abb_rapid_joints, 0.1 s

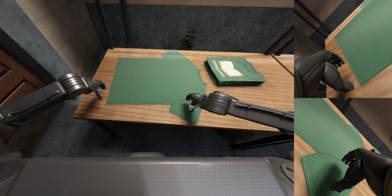R joints 52 76 -76 141 31 -69 74, 399 -240 882, 0 0 -100, 100 0 0, 64, tips 13 1 105, 18 78 105, 3 77 105, -10 78 102, -23 79 90. L joints 40 69 -49 131 43 -74 58, 457 253 916, -1 0 -100, -100 0 1, 57, tips 13 -6 105, 18 -75 106, 3 -76 105, -10 -75 102, -23 -76 91. Torso joints 704. Base. Head 0 56. Camera 124 0 1362, 56 0 -83, 0 -100 0
T_ROB_R: MoveAbsJ [52.4,76.3,-76.1,140.7,30.9,-69.0,74.3], vmax, fine, tool0;
T_ROB_R: g_MoveTo 63.9;
T_ROB_R: Set_thumb [12.8,1.0,104.8];
T_ROB_R: Set_index [17.5,77.7,105.2];
T_ROB_R: Set_middle [3.5,77.4,105.2];
T_ROB_R: Set_ring [-10.3,77.8,102.1];
T_ROB_R: Set_little [-23.4,78.9,90.3];
T_ROB_L: MoveAbsJ [40.2,68.8,-49.4,130.6,42.6,-74.2,58.0], vmax, fine, tool0;
T_ROB_L: g_MoveTo 56.8;
T_ROB_L: Set_thumb [12.7,-6.4,104.7];
T_ROB_L: Set_index [17.7,-75.4,105.7];
T_ROB_L: Set_middle [3.4,-76.1,105.2];
T_ROB_L: Set_ring [-10.4,-75.0,102.1];
T_ROB_L: Set_little [-23.2,-76.4,91.1];
Set_torso [704.5];
Set_base [0.0,0.0,0.0];
Set_head [-0.1,56.0];

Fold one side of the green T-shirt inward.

T_ROB_R: MoveAbsJ [49.2,77.1,-78.0,141.9,25.9,-67.9,76.9], vmax, fine, tool0;
T_ROB_R: g_MoveTo 46.0;
T_ROB_R: Set_thumb [13.8,19.1,104.8];
T_ROB_R: Set_index [17.5,68.7,106.2];
T_ROB_R: Set_middle [3.5,73.4,105.2];
T_ROB_R: Set_ring [-10.3,73.8,102.1];
T_ROB_R: Set_little [-23.4,75.9,91.3];
T_ROB_L: MoveAbsJ [37.4,64.2,-52.6,127.1,35.6,-72.2,59.2], vmax, fine, tool0;
T_ROB_L: g_MoveTo 52.8;
T_ROB_L: Set_thumb [12.7,-8.4,104.7];
T_ROB_L: Set_index [17.7,-74.4,105.7];
T_ROB_L: Set_middle [3.4,-73.1,105.3];
T_ROB_L: Set_ring [-10.4,-72.9,102.1];
T_ROB_L: Set_little [-23.2,-72.4,92.1];
Set_base [0.1,-0.1,0.0];
